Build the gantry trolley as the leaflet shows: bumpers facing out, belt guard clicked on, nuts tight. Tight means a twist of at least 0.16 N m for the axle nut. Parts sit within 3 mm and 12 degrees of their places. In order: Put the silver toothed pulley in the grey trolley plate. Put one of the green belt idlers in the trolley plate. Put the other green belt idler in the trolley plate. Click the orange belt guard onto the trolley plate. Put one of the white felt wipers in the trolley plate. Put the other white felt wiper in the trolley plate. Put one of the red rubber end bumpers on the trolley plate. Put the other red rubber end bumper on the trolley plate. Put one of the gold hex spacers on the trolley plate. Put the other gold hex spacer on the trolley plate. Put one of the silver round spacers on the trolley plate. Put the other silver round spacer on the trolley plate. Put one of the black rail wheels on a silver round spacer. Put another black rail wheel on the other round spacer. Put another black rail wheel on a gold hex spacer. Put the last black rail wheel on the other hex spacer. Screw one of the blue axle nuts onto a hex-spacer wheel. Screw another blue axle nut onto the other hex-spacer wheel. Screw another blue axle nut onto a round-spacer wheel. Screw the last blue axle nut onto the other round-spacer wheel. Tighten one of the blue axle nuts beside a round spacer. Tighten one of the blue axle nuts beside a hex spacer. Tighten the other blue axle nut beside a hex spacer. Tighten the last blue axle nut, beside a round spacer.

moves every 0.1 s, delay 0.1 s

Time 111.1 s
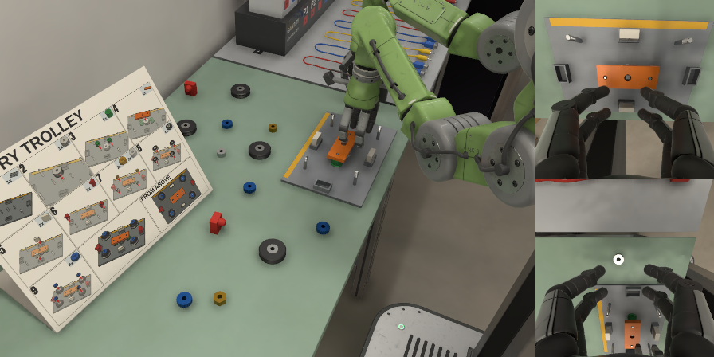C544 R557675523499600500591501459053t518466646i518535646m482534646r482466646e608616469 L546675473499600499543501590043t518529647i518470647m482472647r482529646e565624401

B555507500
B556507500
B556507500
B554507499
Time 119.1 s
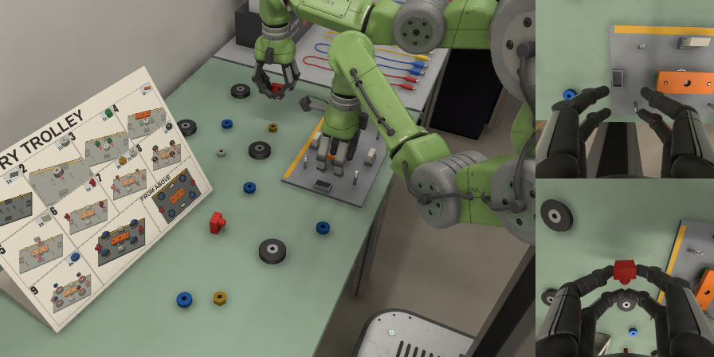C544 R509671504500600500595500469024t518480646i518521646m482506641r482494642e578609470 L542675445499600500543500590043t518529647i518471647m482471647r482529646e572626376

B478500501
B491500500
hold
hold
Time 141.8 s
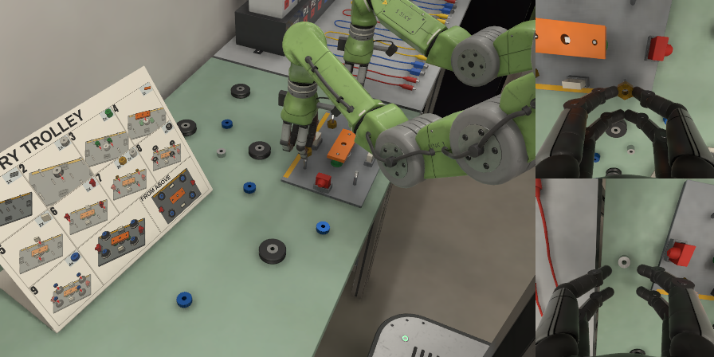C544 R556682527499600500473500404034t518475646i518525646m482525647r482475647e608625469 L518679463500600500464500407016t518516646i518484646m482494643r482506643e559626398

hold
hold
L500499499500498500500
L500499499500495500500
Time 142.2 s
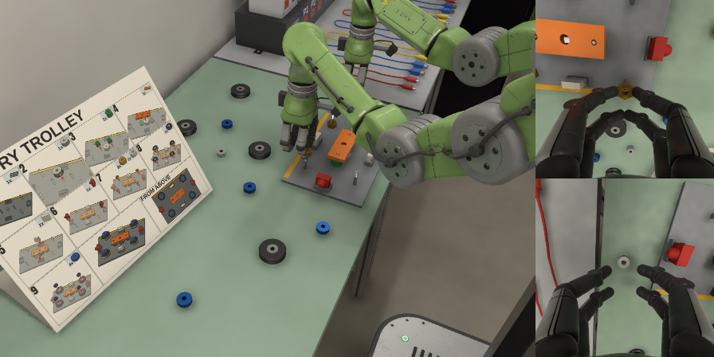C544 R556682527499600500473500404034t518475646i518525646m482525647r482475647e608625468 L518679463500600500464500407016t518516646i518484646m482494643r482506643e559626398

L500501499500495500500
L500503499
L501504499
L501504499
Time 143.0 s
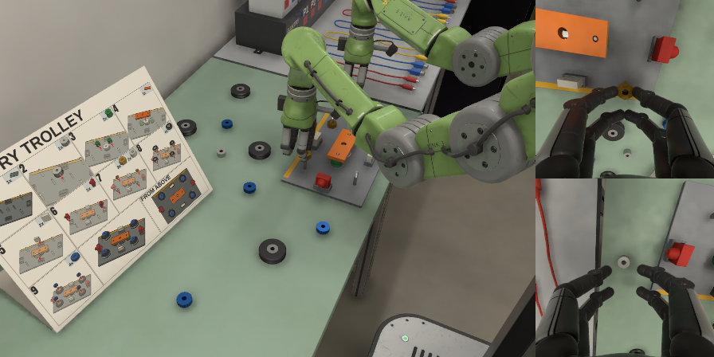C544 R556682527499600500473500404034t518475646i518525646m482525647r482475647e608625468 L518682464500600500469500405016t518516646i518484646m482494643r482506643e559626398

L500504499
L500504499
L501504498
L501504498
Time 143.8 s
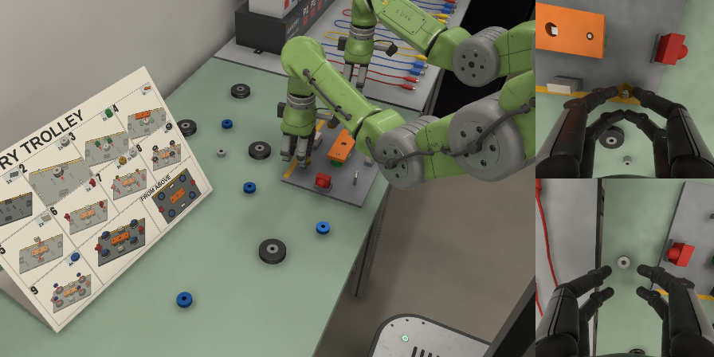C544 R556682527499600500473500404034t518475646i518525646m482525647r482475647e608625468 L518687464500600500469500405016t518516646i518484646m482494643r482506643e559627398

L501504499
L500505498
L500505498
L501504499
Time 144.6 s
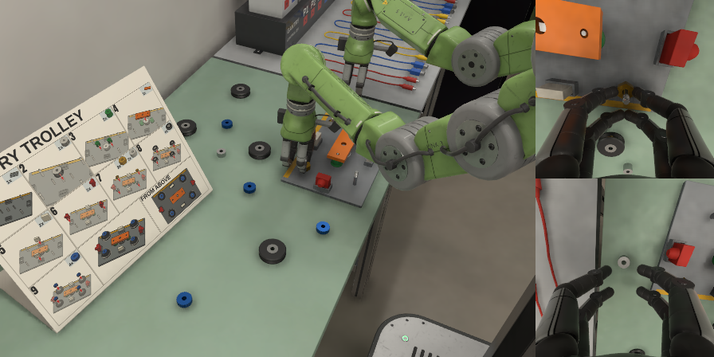C544 R556682527499600500473500404034t518475646i518525646m482525647r482475647e608625468 L518690464500600500469500405016t518516646i518484646m482494643r482506643e559627398

R499513500 Lt500497499i500505499m500501500r500499500
R500519499 L500500499500499500500t500501500i500499500m500499500r500501500
R501522498t500502500i500498500m500497500r500503500 Lt500501500m500499500r500501500
R501517498t500508500i500492500m500492500r500509500 Lt500501500i500498500m500498500r500502500
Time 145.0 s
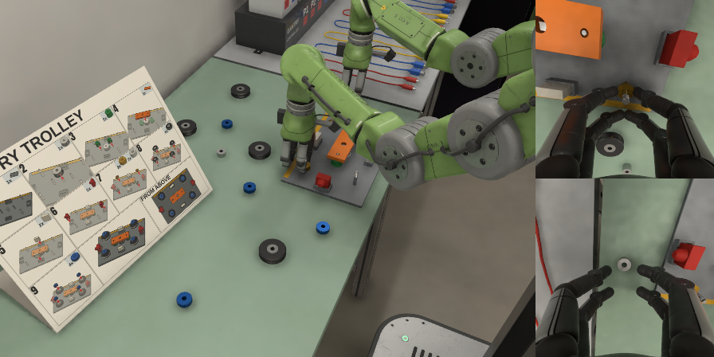C544 R556687527500600500473500404034t518475646i518525646m482525647r482475647e607627469 L518690464500600500470500405018t518518647i518484647m482493643r482507643e559627398

R500510499501500500500t500511500i500489500m500488500r500512500 L501500498t500502500i500497500m500497500r500503500
Rt500508500i500492500m500492500r500504500 Lt500506500i500494500m500492501r500508501
R501502498t500503499i500494498m500494498r500506498 L501498499t500509500i500491500m500487502r500513502
Rt500506497i500489496m500490496r500510496 L500486499t500509500i500490500m500487503r500513503
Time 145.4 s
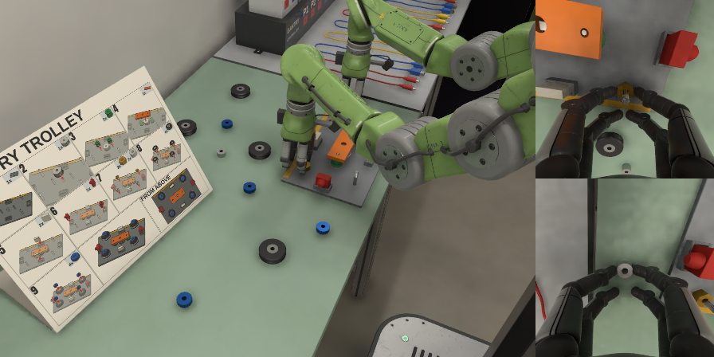C544 R556692527499600501473501404018t518483647i518518647m482515647r482484647e607628469 L518690463500600500470500405026t518522647i518480646m482488644r482512644e559627398

Rt500510495i500484493m500486493r500516493 L498473497t500503500i500495500r500510502
Ri500485495 L487467488t500499500i500499500m500494501
Rt500511496i500485495m500492497r500508497 L475467479t500497500i500502500
Rm500494498 L463478471
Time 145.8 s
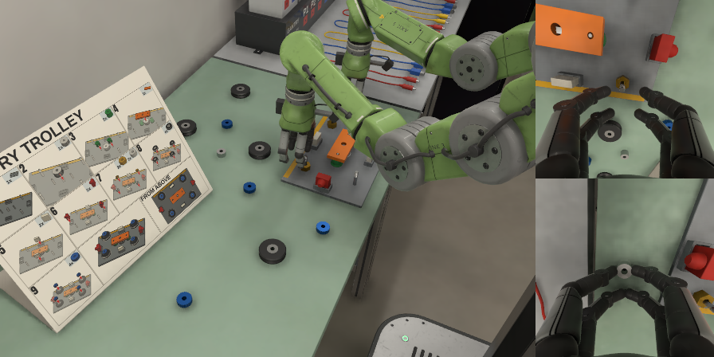C544 R556693528500600501473501404016t518484645i518516645m482506642r482494642e607628469 L514679460500600501470501405038t518527647i518473646m482476646r482524646e556626396

R501499498 L457491468499501500500
R501490498 L464498473
R501479498 L476499482
R501468499 L489499491
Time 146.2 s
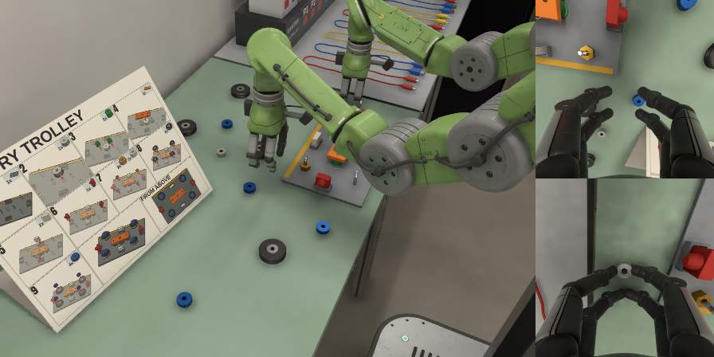C544 R556691527500600501473501404016t518484646i518516646m482506643r482494643e608628468 L499676450501600500469500405035t518525647i518475646m482475646r482524646e551625393

R501464500 L498499496
R501469499
R500478499
R499488499
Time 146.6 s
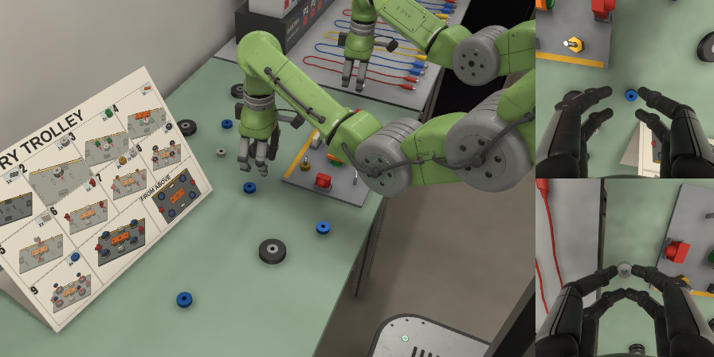C544 R556677527499600501473501404016t518484646i518516646m482506643r482494643e607624469 L496676448500600500469500405034t518525647i518475646m482475646r482524646e550624393

hold
hold
hold
hold
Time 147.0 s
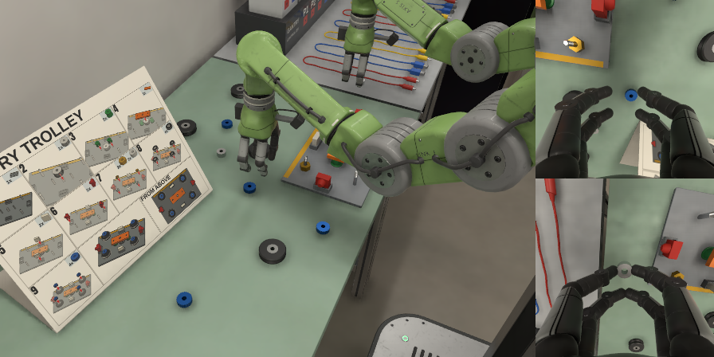C544 R555675527500600501473501404016t518484646i518516646m482506643r482494643e607623469 L496676448500600500469500405034t518525647i518475646m482475646r482524646e550624393

hold
R501499498 L501499499
R501499499
R501499499
L501499499
hold
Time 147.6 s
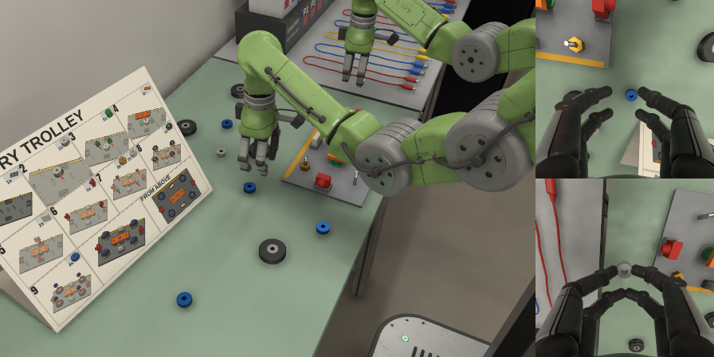C544 R556675527500600501473501404016t518484646i518516646m482506643r482494643e607623469 L497676448500600500469500405034t518525647i518475646m482475646r482524646e550624393

hold
L507499493
L515499485
L523500478
L527500474
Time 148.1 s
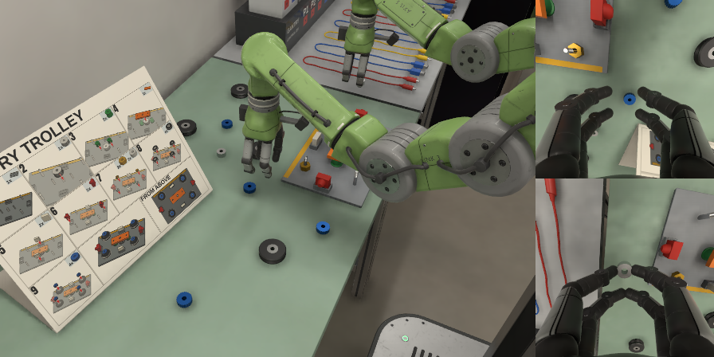C544 R556675528500600501473501404016t518484646i518516646m482506643r482494643e607623469 L501675444500600500469500405034t518525647i518475646m482475646r482524646e555628388

L523499476
L516499482500500499500
L508500490
L502500497
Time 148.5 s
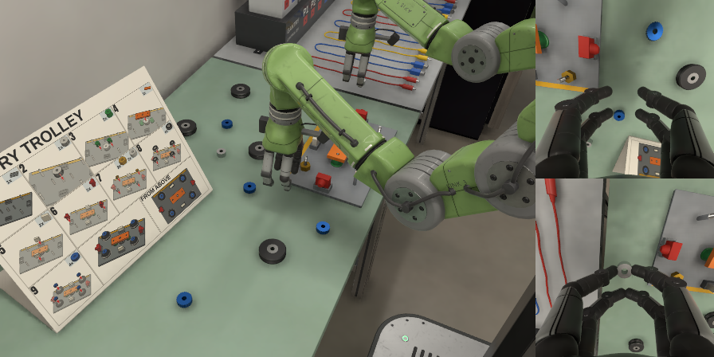C544 R556675527500600501473501404016t518484646i518516646m482506643r482494643e607623469 L509675435500600501469501405034t518525647i518475646m482475646r482524646e561632381

hold
hold
hold
B507500500
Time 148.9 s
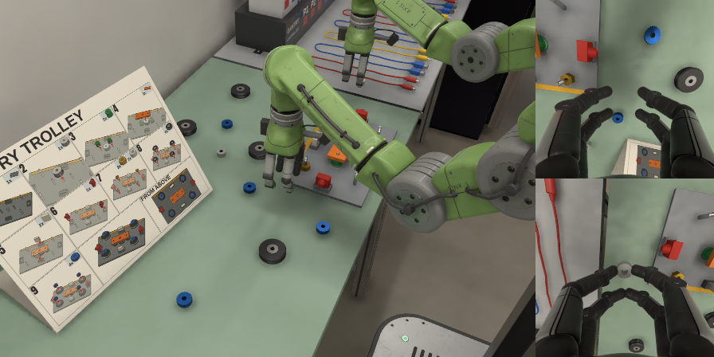C544 R556675528500600501473501404016t518484646i518516646m482506643r482494643e607623469 L509675436501600500469500405034t518525647i518475646m482475646r482524646e561632381

B519500500
B531500499
B539500499
B543501499
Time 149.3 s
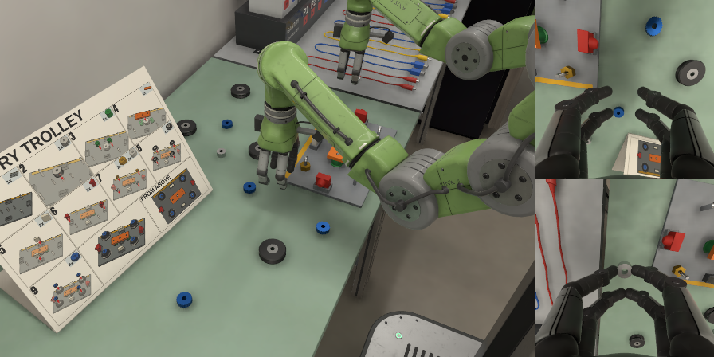C544 R549674531499600501473501404016t518484646i518516646m482506643r482494643e596623474 L502675439500600500469500405034t518525647i518475646m482475646r482524646e550632386

B542501499
B536500499
B525500500
B511500500
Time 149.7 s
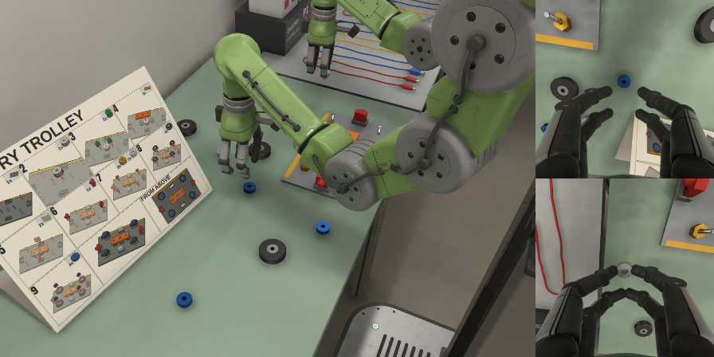C544 R531676540500600501473501404016t518484646i518516646m482506643r482494643e583623481 L484676448501600500469500405034t518525647i518475646m482475646r482524646e537632393

hold
hold
hold
hold
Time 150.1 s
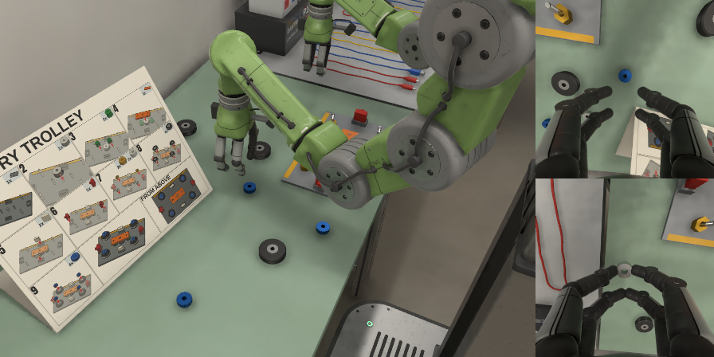C544 R533674539499600501472501404016t518484646i518516646m482506643r482494643e583623481 L486675447500600500469500405034t518525647i518475646m482475646r482524646e536632393

hold
hold
hold
hold
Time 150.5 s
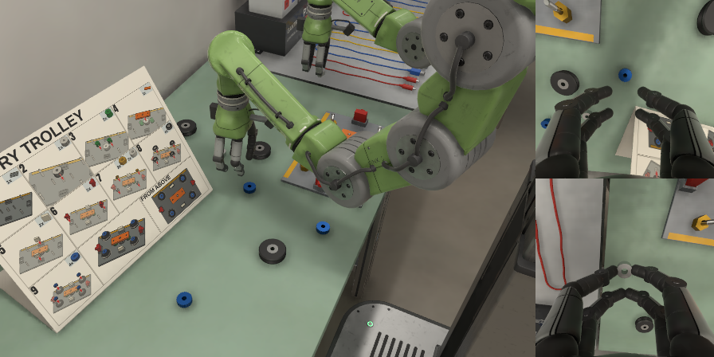C544 R531675540500600501473501404016t518484646i518516646m482506643r482494643e582623481 L484676448501600500469500405034t518525647i518475646m482475646r482524646e536632393

hold
R498499486500499500500 L496501508
R492500472500497500500 L488505521
R488501456500495500500 L480508535
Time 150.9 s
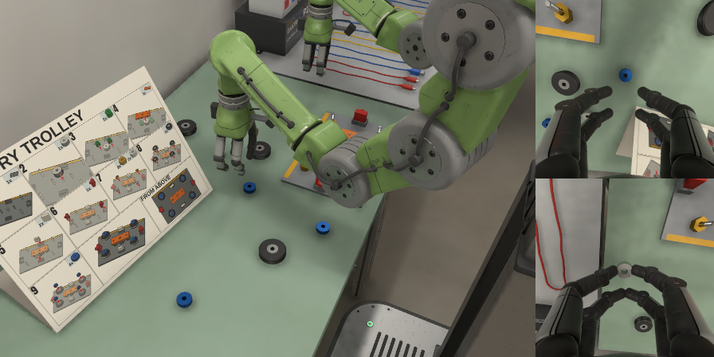C544 R531675536499600501474501404016t518484646i518516646m482506643r482494643e583624478 L483676451501600500469500405034t518525647i518475646m482475646r482524646e533630397

R487502443500493500500 L476510544
R489501434500492500500 L476509546
R493500430499492500500 L479508542
R498500430499492500500 L485505532
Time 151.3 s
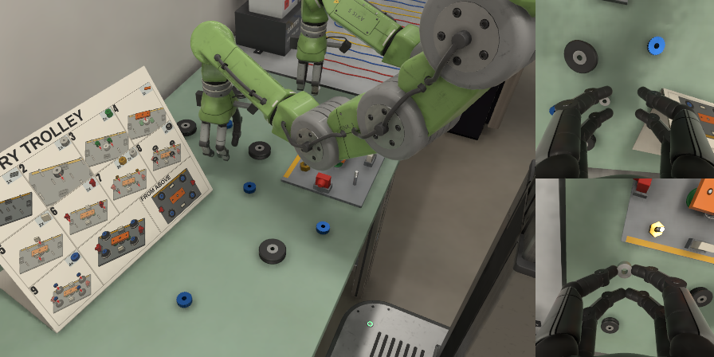C544 R525676511500600502484502401016t518484646i518516646m482506643r482494643e590627466 L473681469502600499469499405034t518525647i518475646m482475646r482524646e522619413

R503502430499491500500 L490502522
R508503431499491500500 L495496511
R513504432499491500500 L499491502
R520503435499491500500i500484493 L501493499
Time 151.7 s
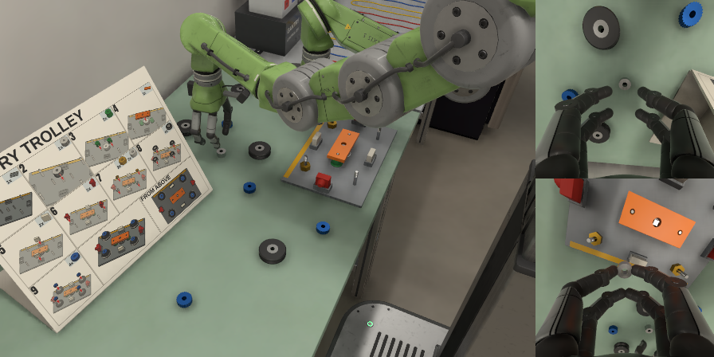C544 R527677482499600502497502400016t518484646i518516646m482506643r482494643e602629458 L469681478501600500469500405034t518525647i518475646m482475646r482524646e518614418

R526503439498492499500
R530502445498493499500
R532502452499494500500
R527502464499496500500 L500499499
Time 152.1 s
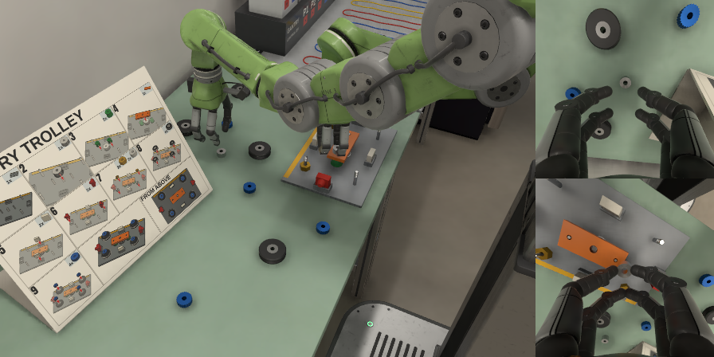C544 R538677457500600502508502400015t518484646i518516646m482506643r482494643e616629459 L469680477501600500469500405034t518525647i518475646m482475646r482524646e518614418

R519503476
R510503488 L501502499
L501505499
R501500499 L501505499
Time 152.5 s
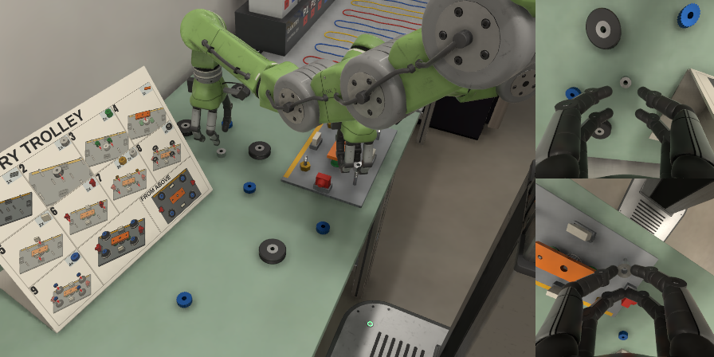C544 R545679448499600501510502401015t518484646i518516646m482506643r482494643e620629461 L469680477501600500469500405034t518525647i518475646m482475646r482524646e518614418

L501503500
L501502499
hold
hold
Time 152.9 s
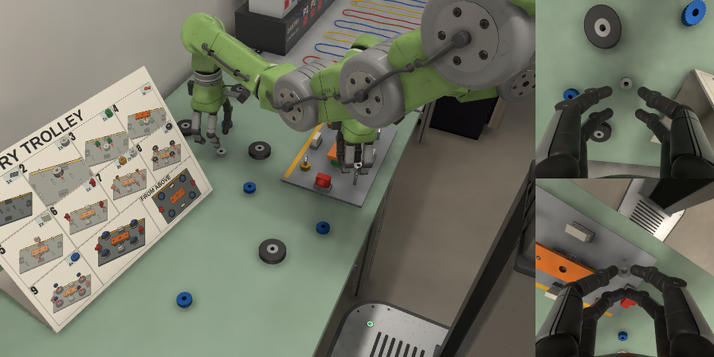C544 R545679448500600501510501401015t518484646i518516646m482506643r482494643e620629461 L469682478501600500469500405034t518525647i518475646m482475646r482524646e518614418

hold
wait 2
R499500499 L500499500
hold
hold
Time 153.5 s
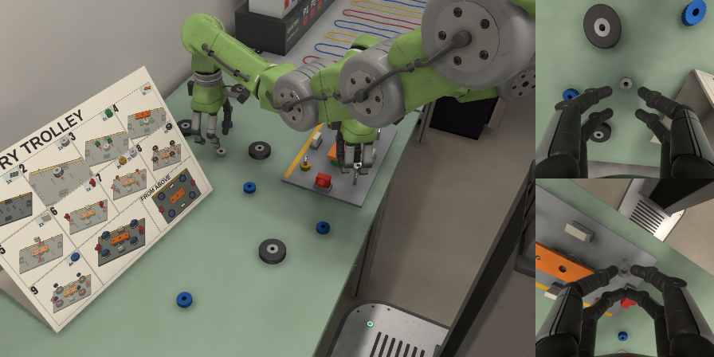C544 R544679448500600501510501401015t518484646i518516646m482506643r482494643e620629461 L469682478501600500469500405034t518525647i518475646m482475646r482524646e518613418

hold
R500500499
R499501498
R499502498
R500502499
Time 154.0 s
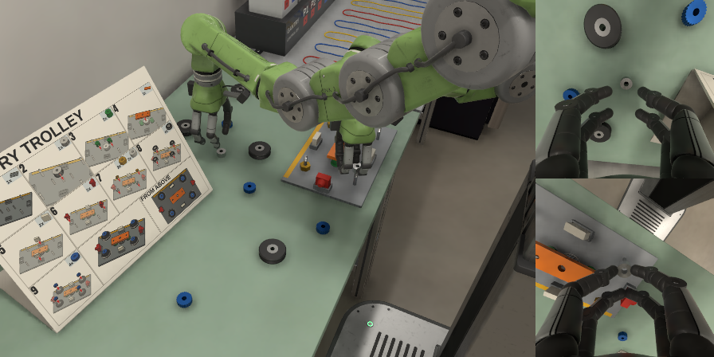C544 R544679448500600501510501401015t518484646i518516646m482506643r482494643e619629461 L469682478501600500469500405034t518525647i518475646m482475646r482524646e518613418

R501503499
R501504499
R501505499
R501505499
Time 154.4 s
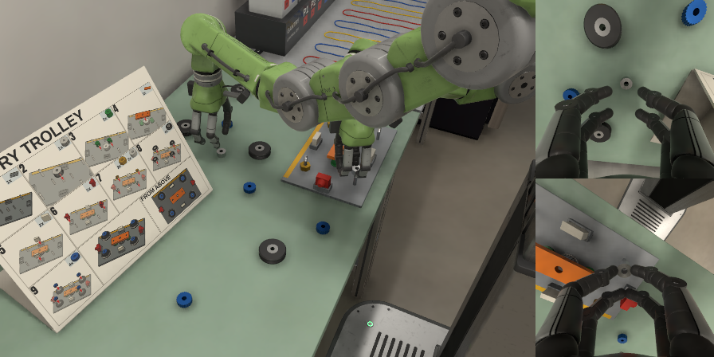C544 R544681448500600501510501401015t518484646i518516646m482506643r482494643e620630461 L469682478501600500469500405034t518525647i518475646m482475646r482524646e518613418

R500505499
R500505499
R501505499
R501505499
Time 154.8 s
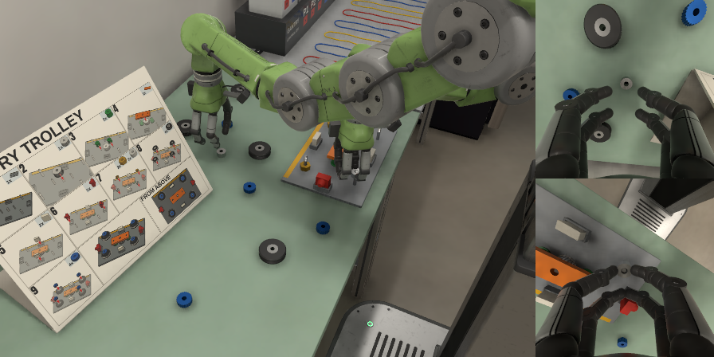C544 R544684448500600501510501401015t518484646i518516646m482506643r482494643e620630461 L469682478501600500469500405034t518525647i518475646m482475646r482524646e518613418

R500504499
R500504499
R501505499
R501505499
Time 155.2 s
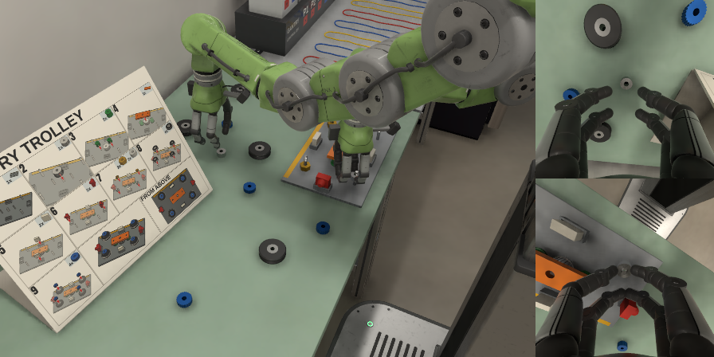C544 R544686448500600501510501401015t518484646i518516646m482506643r482494643e620631461 L469682478501600500469500405034t518525647i518475646m482475646r482524646e518613418

R501505499
R500505499
R500505499
R501504499
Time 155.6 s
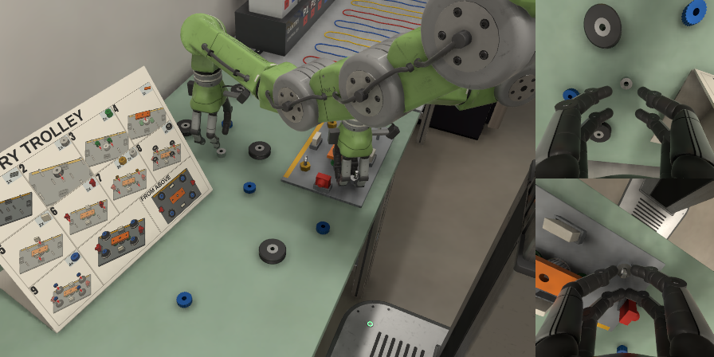C544 R544688448500600501510501401015t518484646i518516646m482506643r482494643e620631461 L469682478501600500469500405034t518525647i518475646m482475646r482524646e518613418

R501504499
R500505499
R500504499
hold
